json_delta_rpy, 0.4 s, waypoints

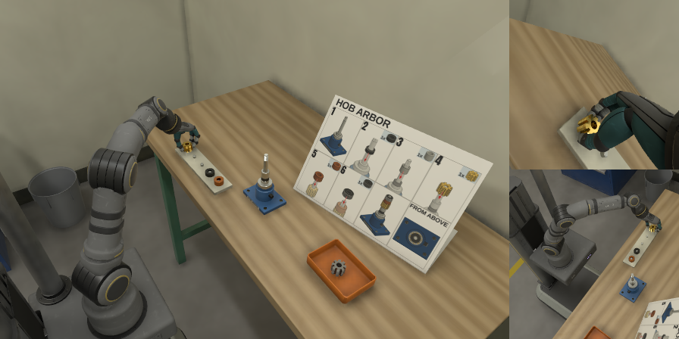R 450 339 28, 0 0 -100, 98 18 0, 27, tips 13 19 104, 20 59 105, 5 59 105. Base. Camera 60 -607 781, 44 62 -65, 82 -57 1

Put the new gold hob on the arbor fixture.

{"arm": {"position": {"x": 1.1, "y": -4.8, "z": 52.0}, "rotation": {"roll": -0.1, "pitch": 0.0, "yaw": -1.4}, "grip": 0.16, "thumb": {"thumb_x": 0.6, "thumb_y": 11.0, "thumb_z": -2.7}, "index": {"index_x": -0.9, "index_y": -5.7, "index_z": -1.2}, "middle": {"middle_x": 0.0, "middle_y": -5.5, "middle_z": -1.2}}}
